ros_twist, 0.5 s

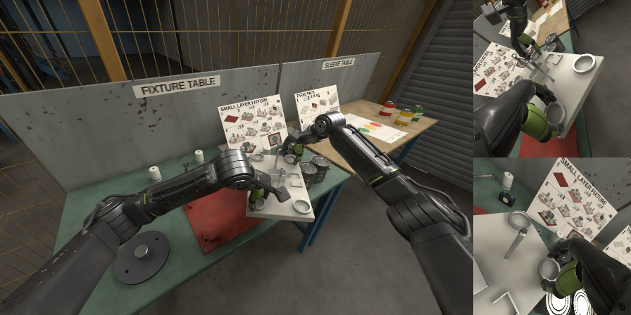R 668 -224 164, 0 -1 -100, 92 39 0, 45, tips 15 19 125, 25 79 126, 6 80 125, -10 43 56, -22 42 51. L 451 -69 163, 0 0 -100, -81 58 0, 45, tips 15 -16 124, 23 -75 125, 5 -76 126, -10 -43 56, -22 -42 51. Base. Camera 115 -3 581, 80 0 -60, 0 -100 0

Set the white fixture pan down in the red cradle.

right_twist: {linear: {x: -0.042, y: 0.052, z: -0.038}, angular: {x: 0.00, y: 0.00, z: -0.57}}
right_gripper: {position: 0.030}
right_thumb: {thumb_x: 0.000, thumb_y: 0.000, thumb_z: 0.000}
right_index: {index_x: 0.000, index_y: 0.000, index_z: 0.000}
right_middle: {middle_x: 0.000, middle_y: 0.000, middle_z: 0.000}
right_ring: {ring_x: 0.000, ring_y: 0.000, ring_z: 0.000}
right_little: {little_x: 0.000, little_y: 0.000, little_z: 0.000}
left_twist: {linear: {x: 0.064, y: 0.161, z: -0.039}, angular: {x: 0.00, y: 0.01, z: -0.58}}
left_gripper: {position: 0.030}
left_thumb: {thumb_x: 0.000, thumb_y: 0.000, thumb_z: 0.000}
left_index: {index_x: 0.000, index_y: 0.000, index_z: 0.000}
left_middle: {middle_x: 0.000, middle_y: 0.000, middle_z: 0.000}
left_ring: {ring_x: 0.000, ring_y: 0.000, ring_z: 0.000}
left_little: {little_x: 0.000, little_y: 0.000, little_z: 0.000}
cmd_vel: {linear: {x: 0.000, y: 0.000}, angular: {z: 0.000}}
